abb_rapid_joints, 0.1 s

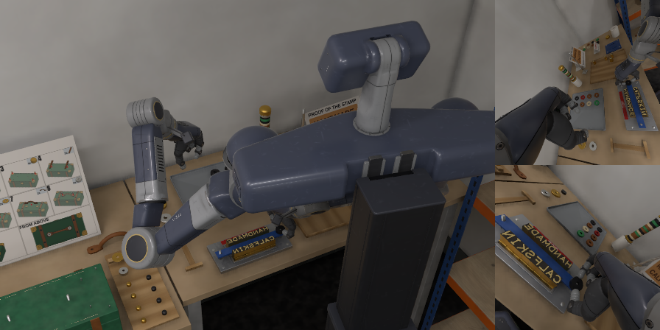R joints 22 33 -108 94 -3 -69 71, 347 65 835, 0 -1 -100, 93 37 -1, 13, tips 17 27 107, 18 65 108, 6 45 63, -10 43 56, -22 41 51. L joints 77 53 -53 108 82 -101 -35, 399 305 1107, 0 0 -100, -62 78 0, 21, tips 15 -22 124, 15 -72 126, 7 -44 74, -10 -41 66, -21 -40 60. Torso joints 685. Base. Camera -804 438 2147, 73 -17 -66, -23 -97 0
T_ROB_R: MoveAbsJ [22.0,33.5,-107.6,94.1,-3.0,-69.3,71.4], vmax, fine, tool0;
T_ROB_R: g_MoveTo 12.5;
T_ROB_R: Set_thumb [16.9,27.2,106.9];
T_ROB_R: Set_index [17.5,64.8,107.6];
T_ROB_R: Set_middle [6.2,44.6,62.8];
T_ROB_R: Set_ring [-10.4,42.9,55.7];
T_ROB_R: Set_little [-21.9,41.5,51.0];
T_ROB_L: MoveAbsJ [76.9,52.9,-53.1,107.6,82.3,-100.8,-34.6], vmax, fine, tool0;
T_ROB_L: g_MoveTo 20.7;
T_ROB_L: Set_thumb [15.2,-21.9,124.2];
T_ROB_L: Set_index [15.4,-71.7,125.5];
T_ROB_L: Set_middle [6.5,-43.5,74.1];
T_ROB_L: Set_ring [-10.2,-40.6,65.7];
T_ROB_L: Set_little [-21.2,-39.6,59.6];
Set_torso [684.9];
Set_base [0.0,0.0,0.0];

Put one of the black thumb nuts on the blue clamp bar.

T_ROB_R: MoveAbsJ [22.5,34.7,-106.5,94.7,-1.3,-69.2,69.9], vmax, fine, tool0;
T_ROB_R: g_MoveTo 0.0;
T_ROB_R: Set_thumb [16.7,31.0,104.6];
T_ROB_R: Set_index [18.4,59.2,105.1];
T_ROB_R: Set_middle [6.2,44.6,62.7];
T_ROB_R: Set_ring [-10.6,43.3,55.4];
T_ROB_R: Set_little [-21.2,40.7,51.2];
T_ROB_L: MoveAbsJ [76.9,52.9,-53.2,107.5,82.3,-100.7,-34.6], vmax, fine, tool0;
T_ROB_L: g_MoveTo 20.4;
T_ROB_L: Set_thumb [15.4,-22.1,124.2];
T_ROB_L: Set_index [15.4,-71.5,125.5];
T_ROB_L: Set_middle [6.5,-43.7,73.5];
T_ROB_L: Set_ring [-10.2,-40.6,65.2];
T_ROB_L: Set_little [-21.8,-39.7,59.2];
Set_base [0.0,0.1,0.0];
